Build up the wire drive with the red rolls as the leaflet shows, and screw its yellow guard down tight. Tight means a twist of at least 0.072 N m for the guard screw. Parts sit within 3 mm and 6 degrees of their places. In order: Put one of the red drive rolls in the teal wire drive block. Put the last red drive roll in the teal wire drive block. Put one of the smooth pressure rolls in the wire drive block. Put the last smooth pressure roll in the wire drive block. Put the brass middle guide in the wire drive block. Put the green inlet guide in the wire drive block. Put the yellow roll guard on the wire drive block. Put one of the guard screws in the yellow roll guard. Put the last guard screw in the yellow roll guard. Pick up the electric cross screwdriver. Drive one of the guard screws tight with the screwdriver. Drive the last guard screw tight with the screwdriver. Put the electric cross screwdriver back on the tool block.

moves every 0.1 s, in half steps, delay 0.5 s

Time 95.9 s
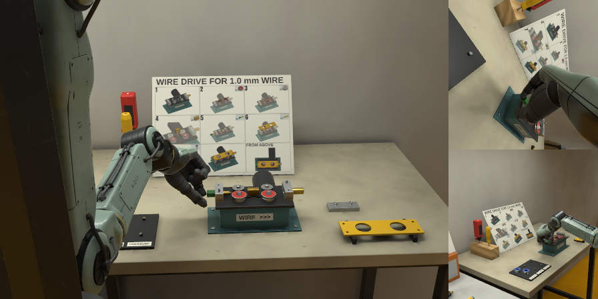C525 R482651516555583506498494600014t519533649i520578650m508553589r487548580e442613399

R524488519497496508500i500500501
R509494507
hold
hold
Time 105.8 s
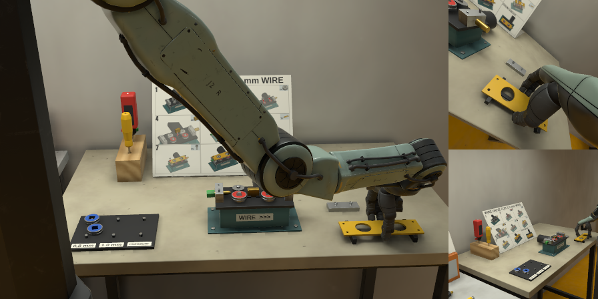C525 R590669505500600500497500600053t520519649i530591650m508592650r487549574e519595441

R488434503
R475416506r500501498
R452424513
R427442519
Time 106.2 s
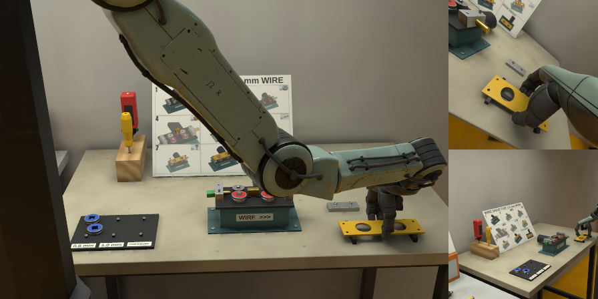C525 R590667505500600500497500600053t520519649i530591650m508591650r487550570e519595441

R409462522
R399478525
R397486528
R398486526
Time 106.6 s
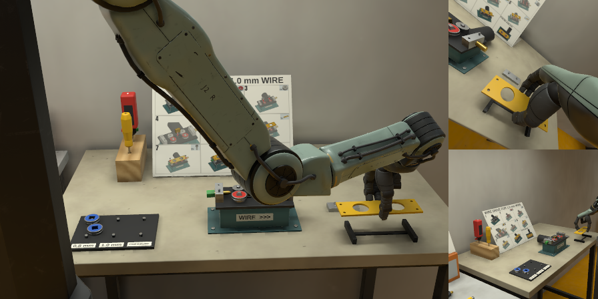C525 R584651507501600500497500600053t520519649i530591650m508591650r487551567e512599440

R398486526
R396486525
R396486525
R398486526
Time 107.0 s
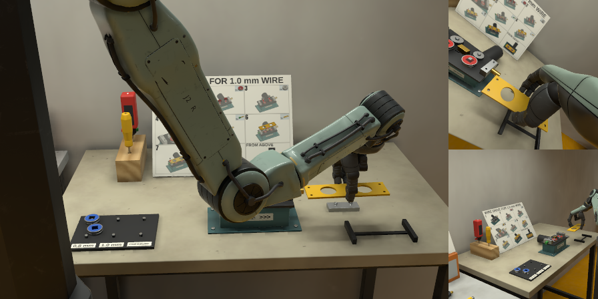C525 R563645512501600500497500600053t520519649i530591650m508591650r487551567e497607437

R401486526
R403488523
R418502520
R440518514
